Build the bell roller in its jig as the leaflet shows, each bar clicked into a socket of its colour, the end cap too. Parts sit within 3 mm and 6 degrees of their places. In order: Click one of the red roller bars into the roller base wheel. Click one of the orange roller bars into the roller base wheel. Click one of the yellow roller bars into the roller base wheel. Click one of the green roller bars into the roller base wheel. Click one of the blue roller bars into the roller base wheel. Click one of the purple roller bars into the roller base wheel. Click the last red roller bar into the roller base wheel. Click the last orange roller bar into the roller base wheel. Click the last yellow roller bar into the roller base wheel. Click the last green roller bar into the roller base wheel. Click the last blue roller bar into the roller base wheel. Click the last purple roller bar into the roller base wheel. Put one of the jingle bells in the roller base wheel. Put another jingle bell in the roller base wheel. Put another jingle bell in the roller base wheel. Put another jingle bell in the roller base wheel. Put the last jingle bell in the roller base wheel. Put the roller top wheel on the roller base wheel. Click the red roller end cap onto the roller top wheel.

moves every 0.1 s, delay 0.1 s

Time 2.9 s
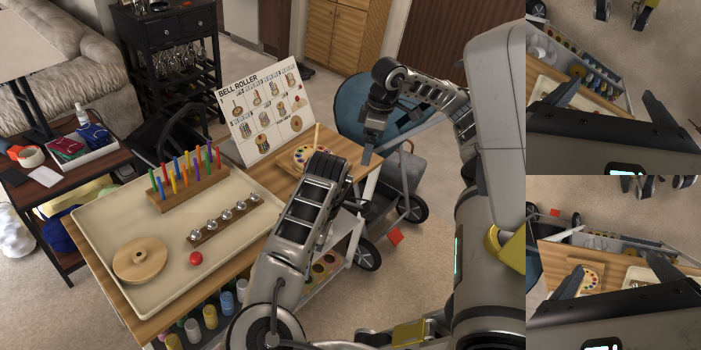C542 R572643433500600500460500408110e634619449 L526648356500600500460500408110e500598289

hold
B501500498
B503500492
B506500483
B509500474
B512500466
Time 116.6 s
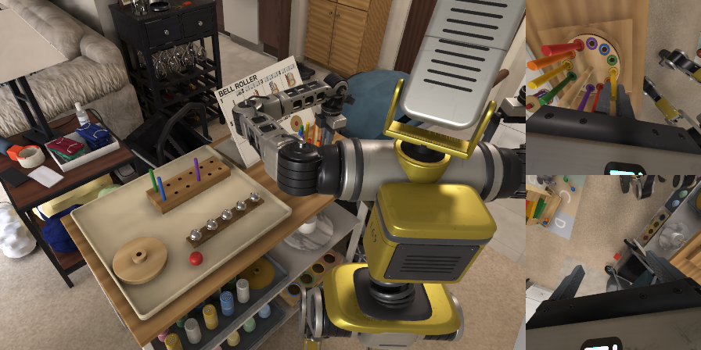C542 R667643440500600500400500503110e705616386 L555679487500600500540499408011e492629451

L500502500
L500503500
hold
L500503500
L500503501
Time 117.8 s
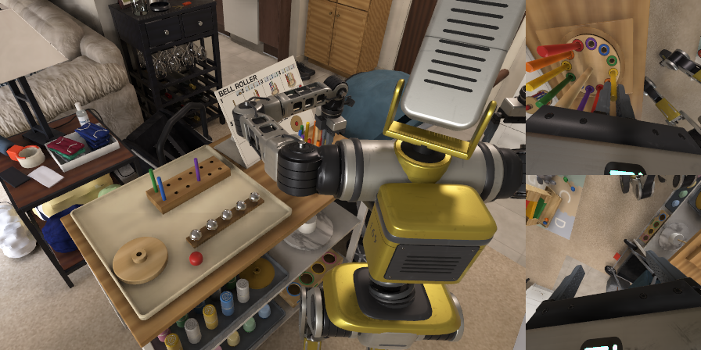C542 R667643440500600500400500503110e705616386 L555680486500600500540500408011e492629451

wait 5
L500500500
hold
L500499500
L500498501
hold
L500499500
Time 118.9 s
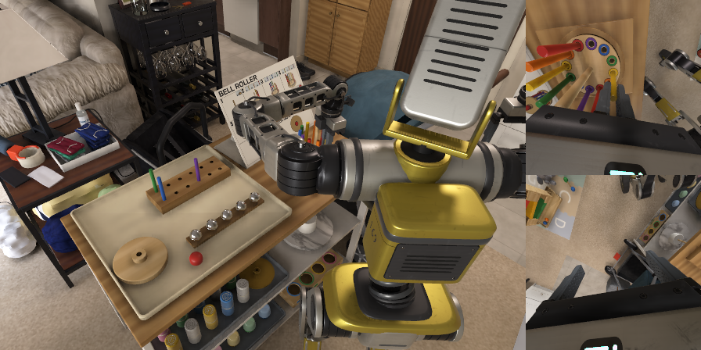C542 R667643440500600500400500503110e705616386 L555680487501600499540499408011e492629451

hold
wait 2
L500500500
L500500500500500501514
hold
hold
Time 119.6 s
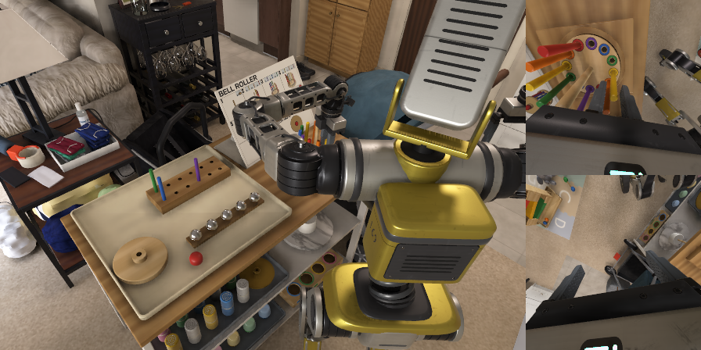C542 R667643440500600500400500503110e705616386 L555680487500600500540500408025e492629451

L500501500
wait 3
L500496500
L500491500
L500483500
L498478500
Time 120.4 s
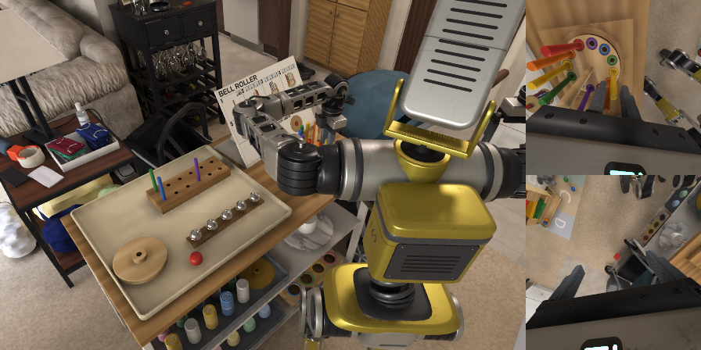C542 R667643440500600500400500503110e705616386 L555677487500600500540500408025e492627451

L493477499
L486480497500499500500
L476486494
L466491492500499500500
L457496491500499500500
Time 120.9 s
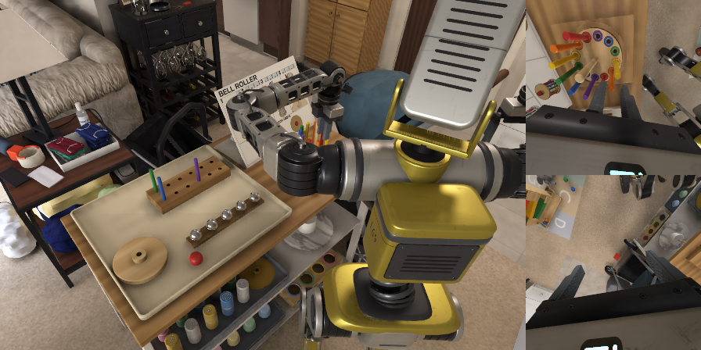C542 R667643440500600500400500503110e705616386 L547667485500600500540500409025e484623448

L452500490500498500500
L451502490
L451502490500499500500
L451502489499499500500
L451502489499498500500
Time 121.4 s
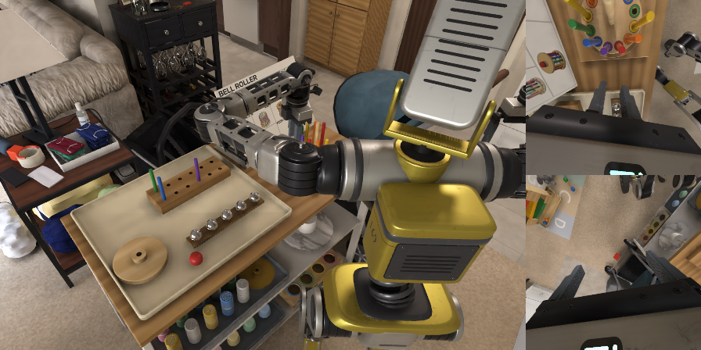C542 R667643440500600500400500503110e705616386 L521667480500600501543500410025e464623432

L451501489
L452501489500498500500
L451501489
L451501490500498501500
L451501490
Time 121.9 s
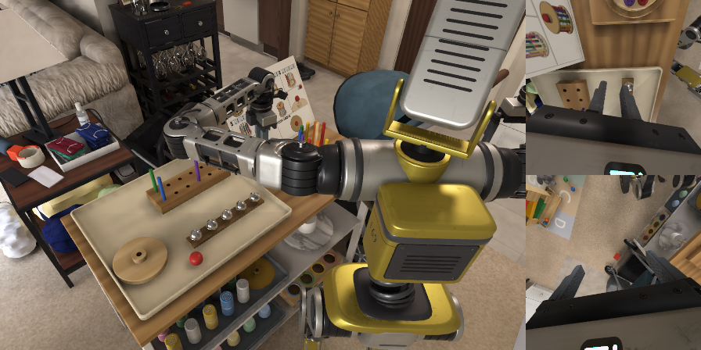C542 R667643440500600500400500504110e705616386 L495668474500600500546500411025e452620413

L451501490500498500500
L450501490
L450501490500499500500
L451502489500498501500
L451502489
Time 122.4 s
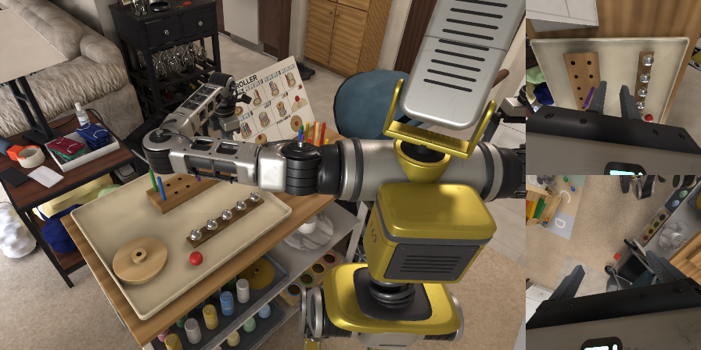C542 R667643440500600500400500503110e705616386 L468668468500600500548500412025e446616398

L450501489500498500500
L450500490
L451501490500499500500
L451501490500498501500
L451501490
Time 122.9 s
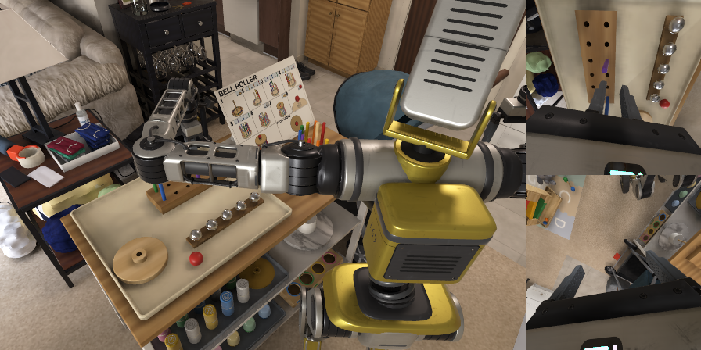C542 R667643440500600500400500503110e705616386 L441669462501600500551500414025e445614390

L452501490500498500500
L456504491
L462508492
L471514494500499501500
L479519496
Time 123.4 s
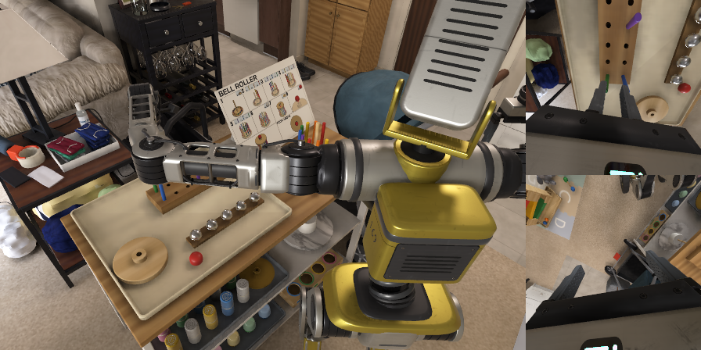C542 R667643440500600500400500503110e705616386 L418671457501600500553500415025e445615391

L489524498
L496526499
L499525500
L499520500
L500513500
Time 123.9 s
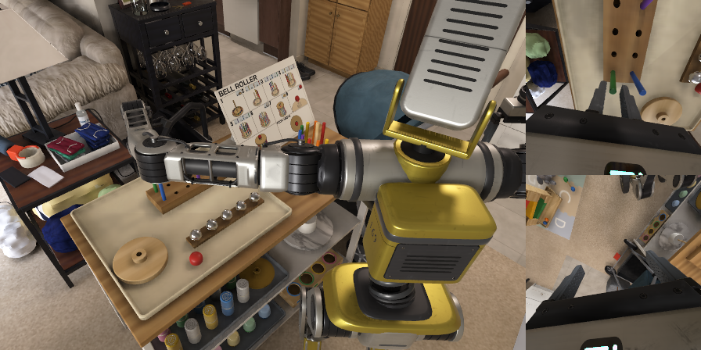C542 R667643440500600500400500504110e705616386 L413684457500600500553500415025e446617393

L500508499
hold
L500501500
hold
L500500500500500500475
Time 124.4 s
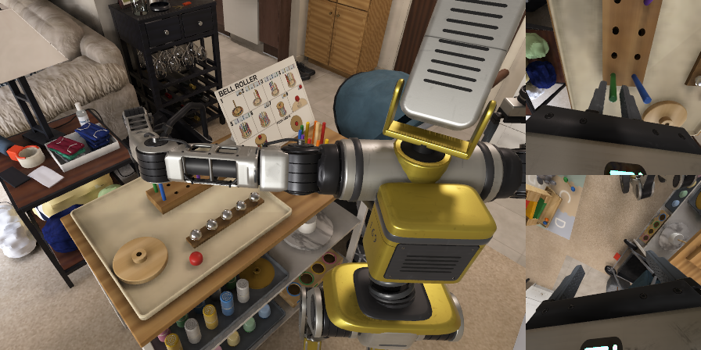C542 R667643440500600500400500503110e705616386 L413687456500600500553500416025e446617394

hold
hold
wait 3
L500495500
L500489500
L500480500
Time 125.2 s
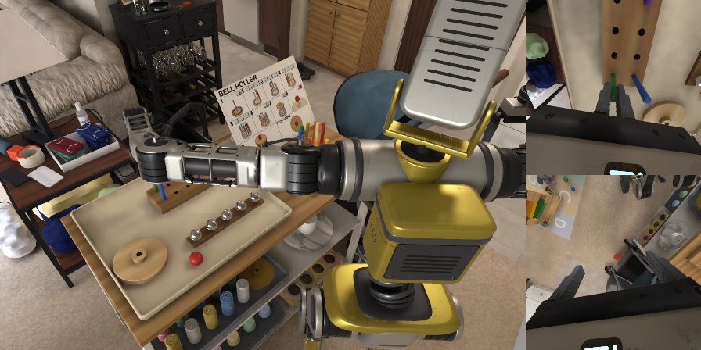C542 R667643440500600500400500503110e705616386 L413686456500600500553500415011e446617393

L501473501
L505471501
L509473501499499500500
L519481502
L529490503500498500500
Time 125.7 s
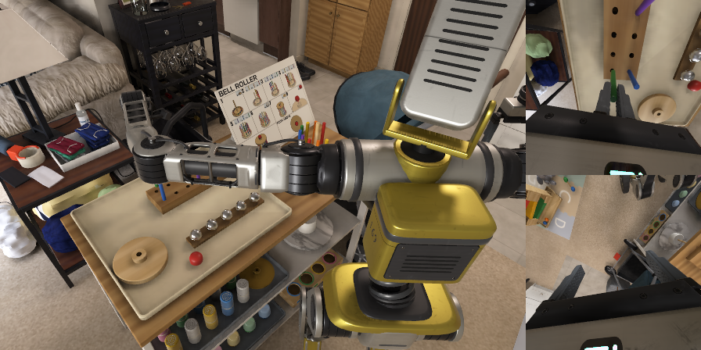C542 R667643440500600500400500504110e705616386 L416672457500600500554500416011e445614391

L540496503500498500500
L548500503500497499500
L553501504500497499500
L554501504500497499500
L555501504500497500500
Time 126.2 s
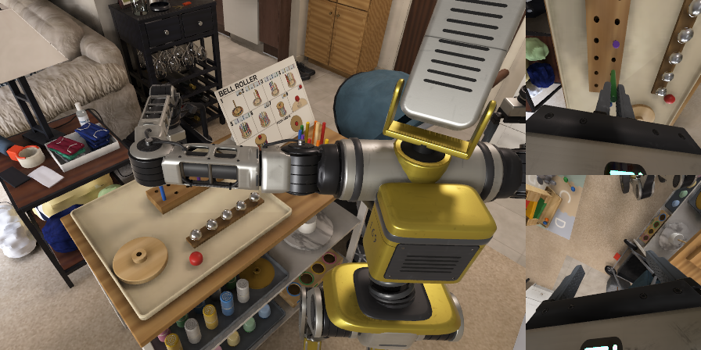C542 R667643440500600500400500503110e705616386 L440671459500600500558500419011e445613387

L555501504500497500500
L554500504500497499500
L553500504500496499500
L552501504499496499500
Re501500500 L553501505500497499500e504506525
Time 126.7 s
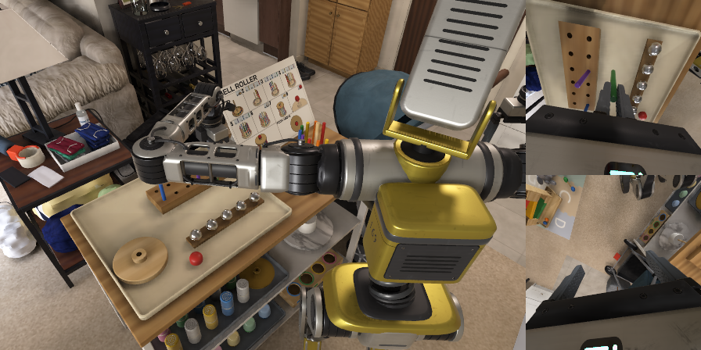C542 R667643440500600500400500503110e705616386 L469671461500600500563500422011e446616394

L553500505500497500500e505505528
L553499505500497500500
L554500504500497500500
L554500505500497500500
L554500505500497499500
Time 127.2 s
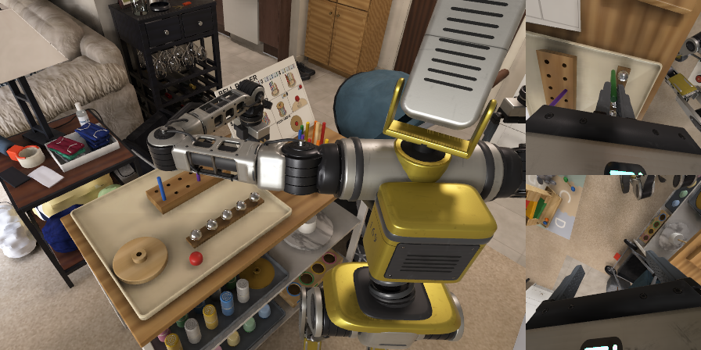C542 R667643440500600500400500504110e705617386 L498671463499600500567501426011e451621412

L554500504500496499500e521507540
Re500498499 L553500503500496500500
L552499504500497500500
L553500504500497499500
L554502505500497499500
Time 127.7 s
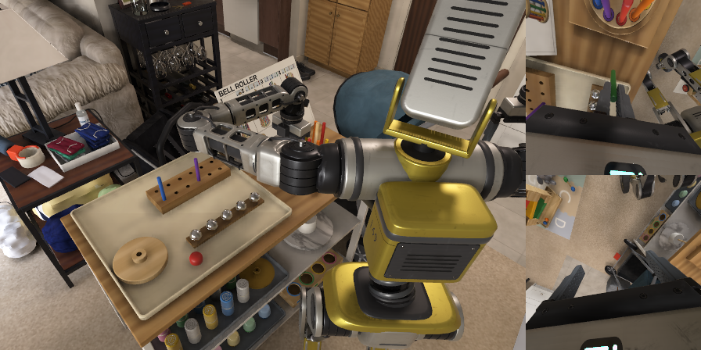C542 R667643440500600500400500503110e705616386 L527671465500600500572500430011e466624434

L553502510500497500500
L551501514500497500500
L548500519500497500500
L545501524501497499500
L538501527501497499500
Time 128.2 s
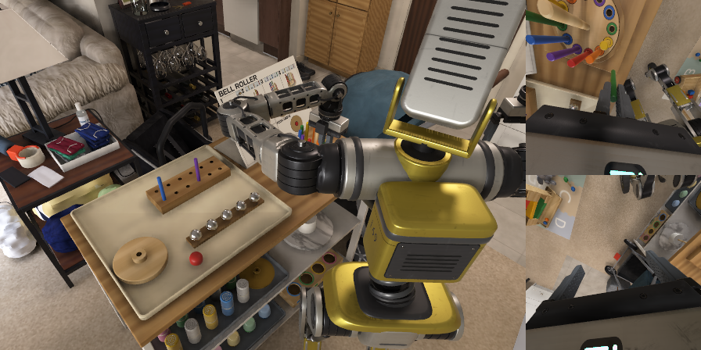C542 R667643440500600500400500504110e705616386 L555671473499600499576500435011e490626450

L528500529501497500500
L516500529501497500500
L504501527501497499500
L493502523500498499500
L488502518500498500500
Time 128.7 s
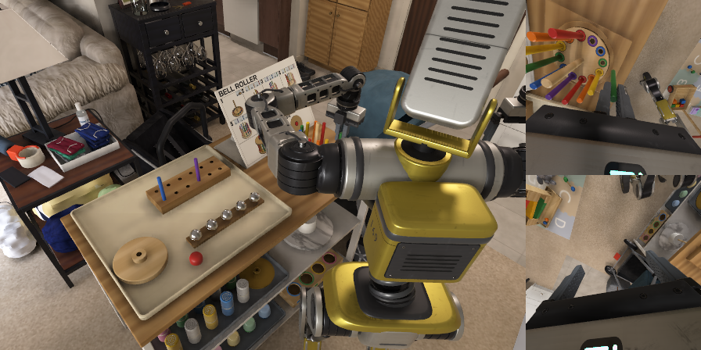C542 R667643440500600500400500503110e705616386 L565672487500600500579500439011e501625454

L489502511
L492502506
L495503503
L498504501
L500503500
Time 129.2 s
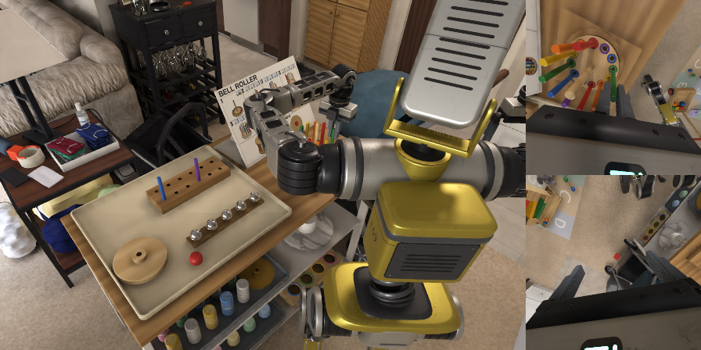C542 R667643440500600500400500503110e705616386 L560673492500600500580500440011e500625454

L500502499
L500502499
L500501500
hold
hold
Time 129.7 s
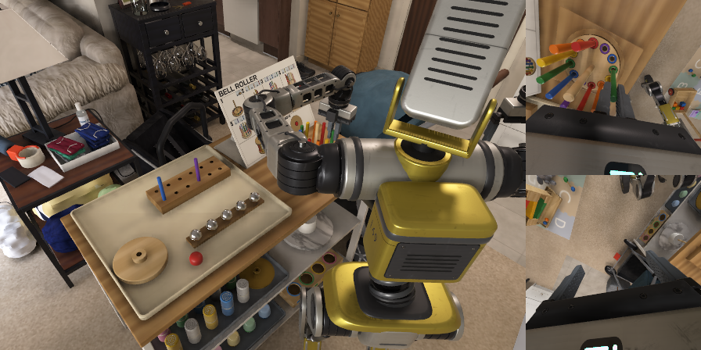C542 R667643440500600500400500504110e705616386 L560674492500600500580500440011e499626454

L500500500
L500502500
L500505501
L500506501
L501506500
L500505500
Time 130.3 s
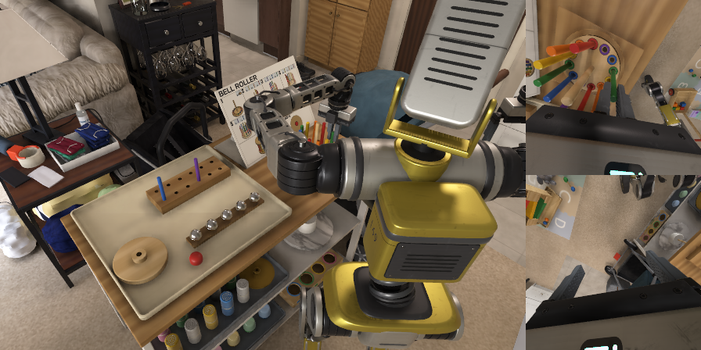C542 R667643440500600500400500503110e705616386 L561677492500600500580500440011e500627454

L500504500
L500503500
L500503500
L500504500
L500504500
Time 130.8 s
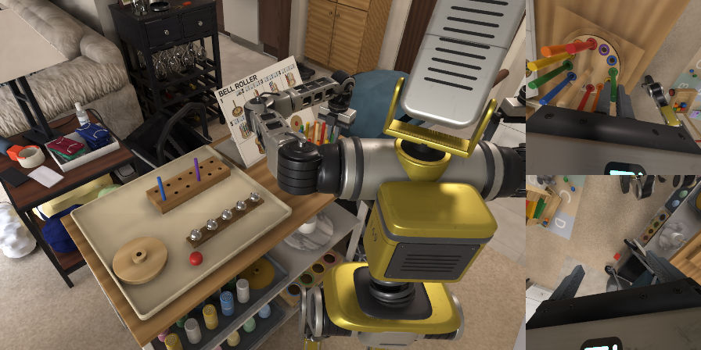C542 R667643440500600500400500503110e705616386 L561679492500600500580500440011e500628454

L500503500
L500503500
L500503500
L500502501
L500502500
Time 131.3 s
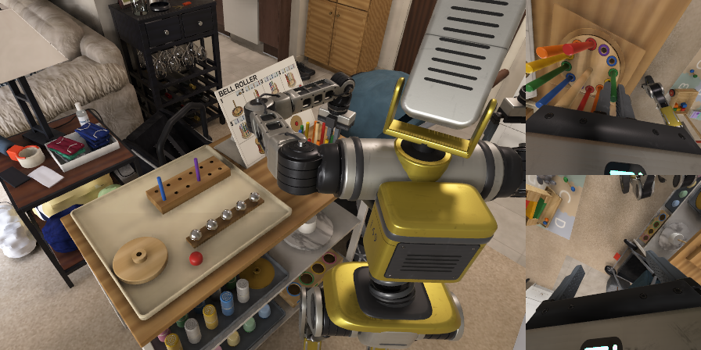C542 R667643440500600500400500503110e705616386 L561680492500600500580500440011e500628454

L500503500
L500504500
L500504500
L500505500
L500506500
hold
L500501501
hold
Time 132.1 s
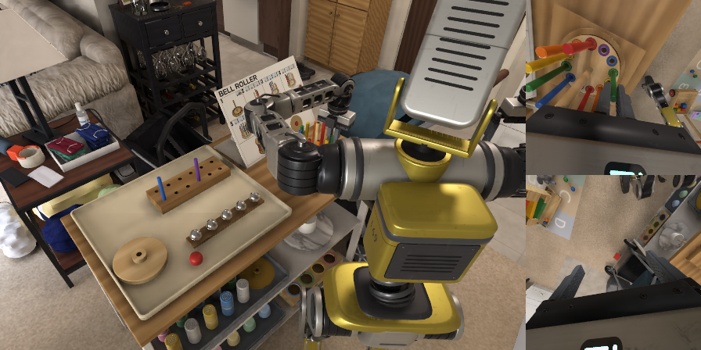C542 R667643440500600500400500503110e705616386 L561680492500600500580500440011e500628454

L500501500
hold
hold
hold
hold
L500500500
L500500500500500500500
L500499500
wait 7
L500500500500500500514
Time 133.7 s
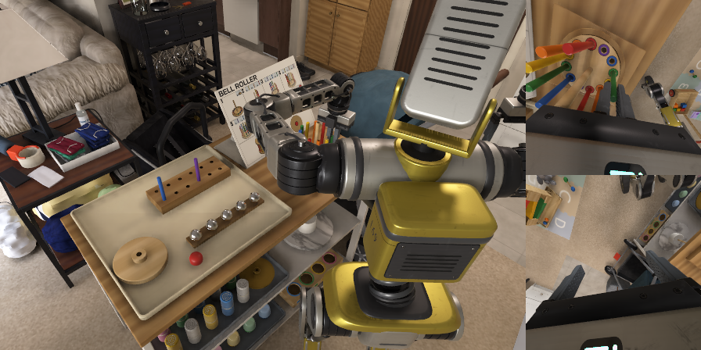C542 R667643440500600500400500503110e705616386 L561680492500600500580500440011e500628453

hold
hold
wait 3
L500496500
L500491500
L500482500
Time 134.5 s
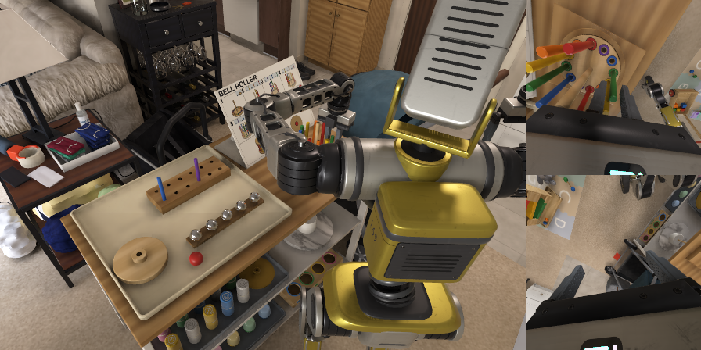C542 R667643440500600500400500503110e705616386 L561679492500600500580500440025e500627454

L499474500
L495470499
L490472496
L481478493500499500500
L472486491
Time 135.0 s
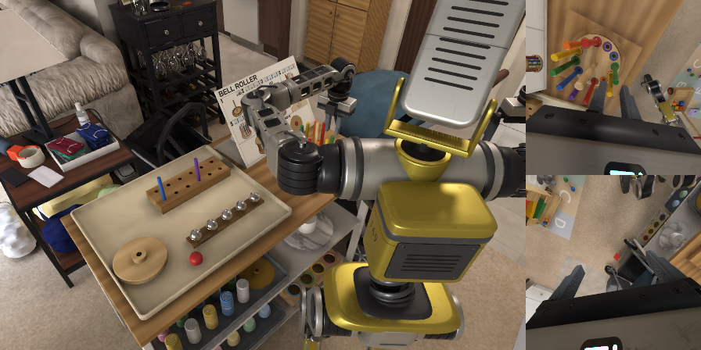C542 R667643440500600500400500503110e705616386 L558665491500600500580500440025e495621453

L463493488500499500500
L456499486499499500500
L452502485499498500500
L452503484
L451503484500498500500
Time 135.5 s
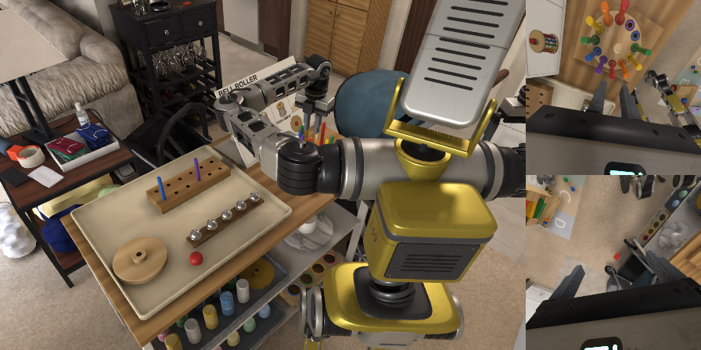C542 R667643440500600500400500503110e705616386 L535663484500600500582500443025e474621442

L451503484
L451502485
L451503485499498501500
L451503485
L451503484500498500500
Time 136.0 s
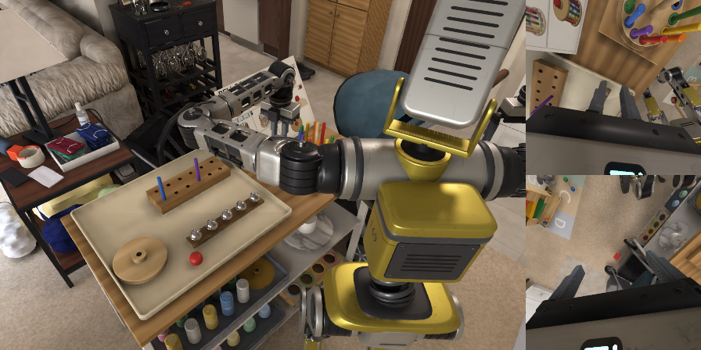C542 R667643440500600500400500504110e705616386 L509665475500600500584500445025e457620423

L451503484
L451502485500499500500
L451502485499498501500
L451502485
L451503484500498500500
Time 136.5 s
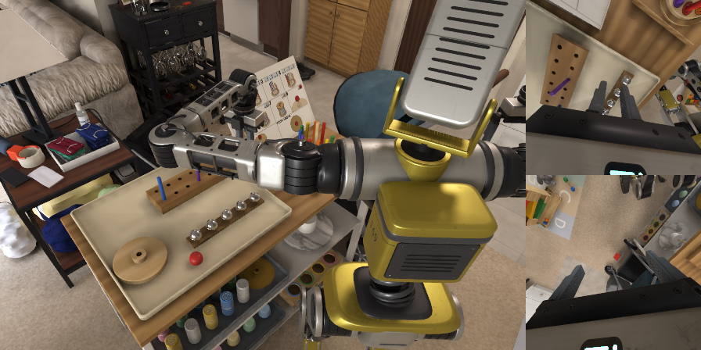C542 R667643440500600500400500504110e705616386 L482666467500600500585500448025e447617402

L452502484
L451502484500498500500
L451503485
L451503484500498500500
L452503484
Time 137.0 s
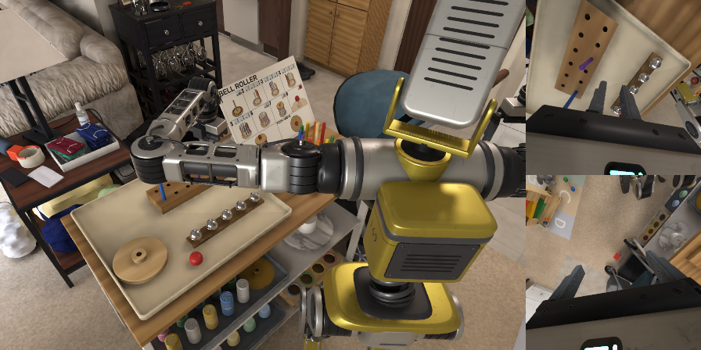C542 R667643440500600500400500503110e705616386 L456667458501600500587500450025e445612386

L452503484500498501500
L453504484
L456506485
L460509487500499500500e499502495
L468513490500498500500
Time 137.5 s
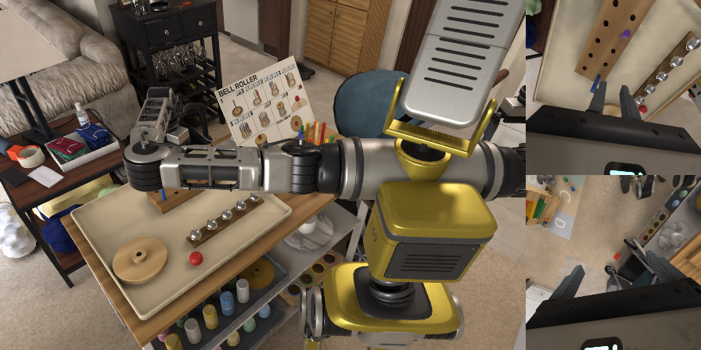C542 R667643440500600500400500503110e705616386 L431670450500600500588500452025e445610379

L477518494
L487524496
L495526499
L499524499
L500521499
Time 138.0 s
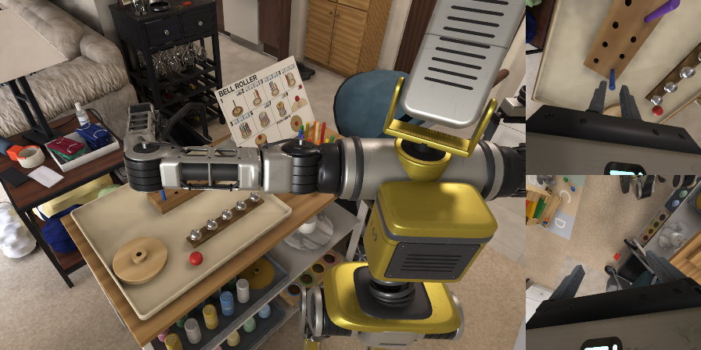C542 R667643440500600500400500503110e705616386 L422681447500600500589500454025e445611381

L500514500
L500509500
hold
hold
hold
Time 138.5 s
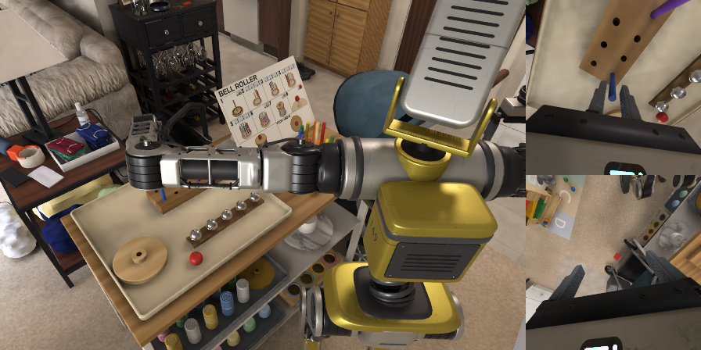C542 R667643440500600500400500504110e705616386 L422687447500600500589500454025e445611382

L500500500500500500475
hold
hold
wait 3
L500495500
L500489500
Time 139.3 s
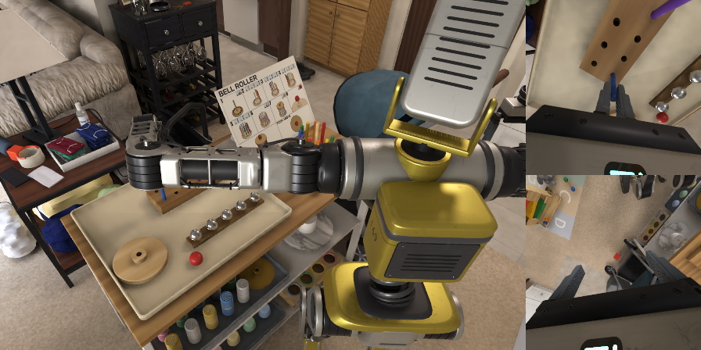C542 R667643440500600500400500503110e705616386 L422687447500600500589500454011e445611382

L500479500
L501472500
L505471500
L512475502
L522483505500499500500
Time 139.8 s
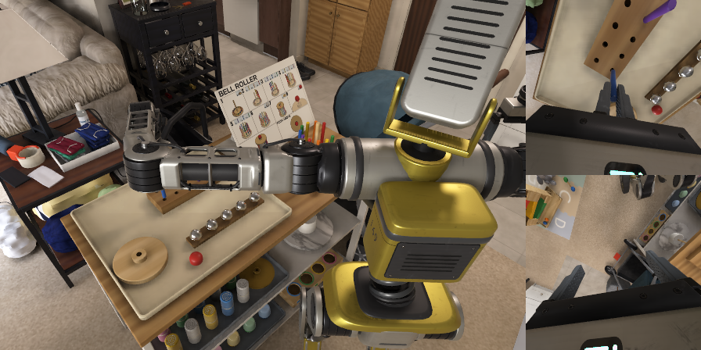C542 R667643440500600500400500503110e705616386 L423674447500600500589500454011e445610379

L532491506500498500500
L543498507499497500500
L551500508499497500500
L554501509500497499500
L555500509500497499500
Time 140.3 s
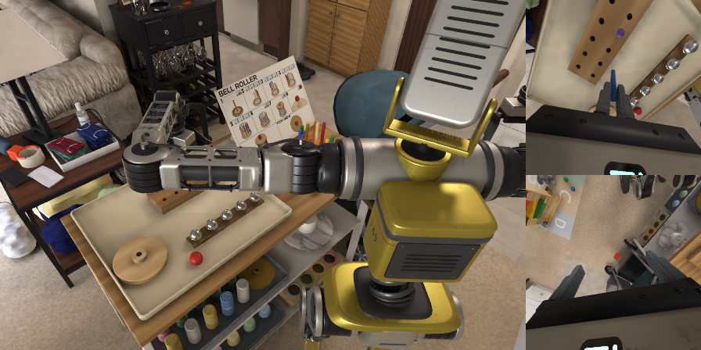C542 R667643440500600500400500504110e705616386 L445671451499600500591501457011e445610380

L555500509500497499500
L555500509500498500500
L555500509500498500500
L555500509500497499500
L555500510500497499500
